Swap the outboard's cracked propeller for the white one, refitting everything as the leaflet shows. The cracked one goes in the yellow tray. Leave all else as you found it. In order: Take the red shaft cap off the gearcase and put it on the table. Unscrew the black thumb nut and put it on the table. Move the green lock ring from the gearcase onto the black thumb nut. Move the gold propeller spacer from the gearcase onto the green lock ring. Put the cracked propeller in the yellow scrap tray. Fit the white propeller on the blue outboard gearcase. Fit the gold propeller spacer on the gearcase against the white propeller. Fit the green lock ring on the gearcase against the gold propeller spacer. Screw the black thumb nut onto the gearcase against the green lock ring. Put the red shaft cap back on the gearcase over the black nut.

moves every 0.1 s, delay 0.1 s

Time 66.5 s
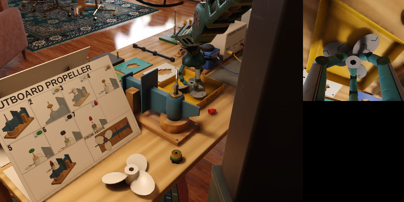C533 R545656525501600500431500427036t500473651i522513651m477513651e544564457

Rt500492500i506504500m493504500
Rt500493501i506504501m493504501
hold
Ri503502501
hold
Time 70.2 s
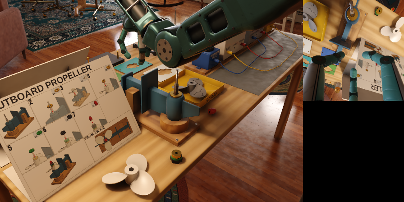C533 R490598466501600500428501431053t500465652i530517652m470518652e517565408

R501502505
hold
hold
hold
hold
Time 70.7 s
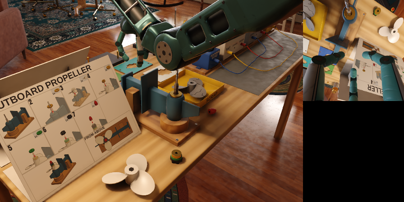C533 R489599466501600500429500430053t500465652i530517652m470518652e517565406

hold
hold
hold
hold
R500503493500499500500
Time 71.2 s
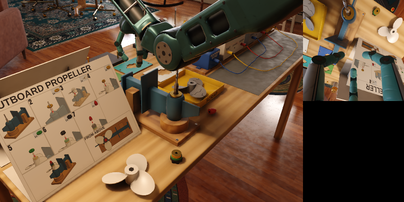C533 R489599465501600500429500430053t500465652i530517652m470518652e517565406

R499507484500498500500
R499514472500496500500
R499519462500494500500
R499524454500492500500
R499526450500491500500
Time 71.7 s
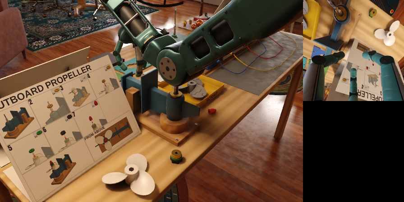C533 R488604454500600500433500426053t500465652i530517652m470518652e519573398

R498528448500491500500
R498528448499491500500
R498529451499491500500
R498530452499491500500
R498532453499491500500
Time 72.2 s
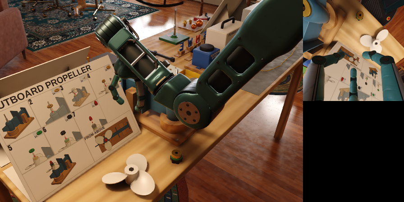C533 R488619427500600500446500416053t500465652i530517652m470518652e529587378

R498534454499490500500
R498536457500491500500
R498538461500493500500
R499537472499495500500
R500534484499497500500
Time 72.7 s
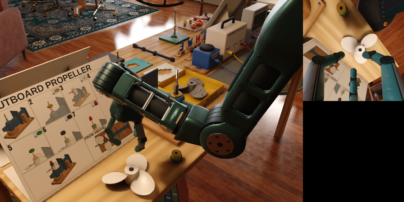C533 R487637404501600501460501408053t500465652i530517652m470518652e540593365

R500527493
R500518498
R500509500
hold
hold
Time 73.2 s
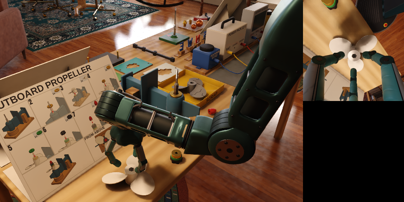C533 R487649400501600500463500407053t500465652i530517652m470518652e542594363

hold
R500499500500499500500
hold
R500500500
hold
R500501500
R501505499
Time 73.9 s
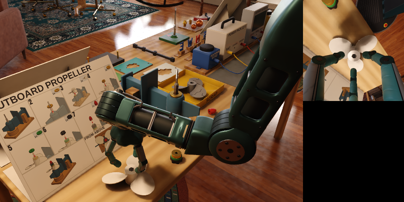C533 R487649400501600500463500407053t500465652i530517652m470518652e543594363

R501509498500500501500
R501513499
R500514500t500503500i498499500m502499500
R500512501t500508500i493496500m507496500
R500508500t500512500i490494500m510494500
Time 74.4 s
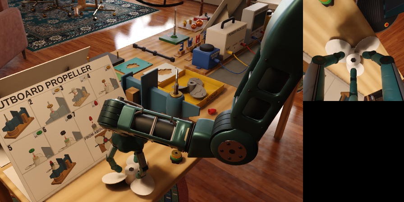C533 R487655399500600500463500407051t500467652i530517652m470517652e544594362

R500504500t500511500i490494500m510494500
Rt500503499i496498499m505497499
R500500500t500509496i488493494m512493494
Rt500517492i479488488m521488488
Rt500521490i475485485m525485485
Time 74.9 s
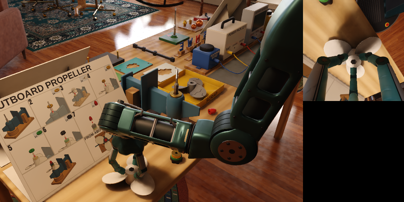C533 R487657399500600500463500407032t500476652i521512652m479512652e543594362

hold
hold
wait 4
R500494500
R500489501
R500483501
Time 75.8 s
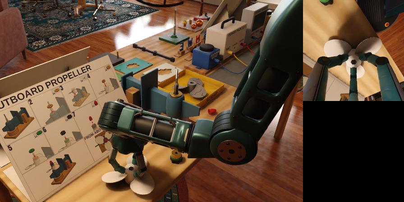C533 R487655399500600500463500407030t500477652i521512651m479512652e543594362

R500478502
R501472505
R502468509
R504464516
R505462523500499500500
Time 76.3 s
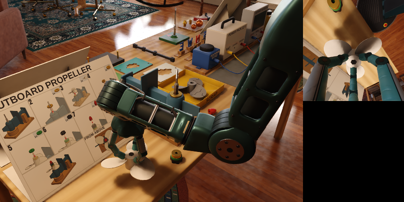C533 R488642402500600500463500407030t500477652i521512651m479512652e543594363

R507460528500498500500
R507458532
R508458534500498499500
R508459535
R509460535501499500500
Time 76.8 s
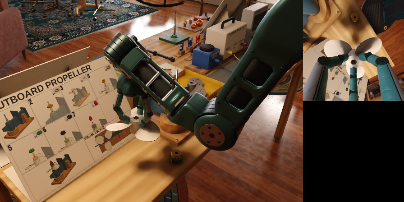C533 R491621418500600499466500406030t500477652i521512651m479512652e537592370

R509460536501499500500
R510461537
R511463537500499500500
R513465538
R516468539500501500500
